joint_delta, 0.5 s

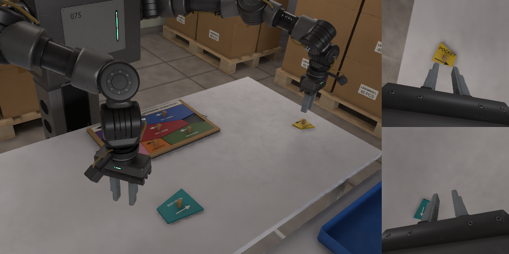R joints 112 22 -125 85 -65 22 -147, 591 -242 103, 1 0 -100, -88 -47 -1, 28. L joints 102 29 -142 37 -67 42 -75, 640 516 79, 1 0 -100, 6 -100 0, 28. Torso joints 705. Base. Camera 1059 -566 691, -55 62 -57, 71 70 8

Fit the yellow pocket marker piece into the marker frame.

R497497498493501502497500 L494492489486504514498500 B500500499
